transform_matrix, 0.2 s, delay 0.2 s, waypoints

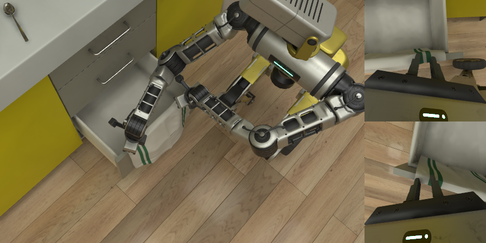R 546 -267 395, 7 -12 -99, -87 -50 0, 26. L 261 -264 397, -13 -43 -89, -95 30 0, 26. Camera 829 137 1765, -33 -22 -92, -68 73 6
right matrix: 0.495 -0.866 0.071 0.546 -0.858 -0.501 -0.118 -0.267 0.138 -0.003 -0.990 0.395; gripper: 0.026
left matrix: -0.266 -0.955 -0.132 0.261 -0.851 0.297 -0.434 -0.264 0.454 -0.003 -0.891 0.397; gripper: 0.026

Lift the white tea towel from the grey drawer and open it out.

right matrix: 0.495 -0.866 0.066 0.546 -0.858 -0.499 -0.124 -0.268 0.141 0.005 -0.990 0.390; gripper: 0.016
left matrix: -0.260 -0.955 -0.146 0.260 -0.851 0.297 -0.432 -0.264 0.456 0.012 -0.890 0.394; gripper: 0.016
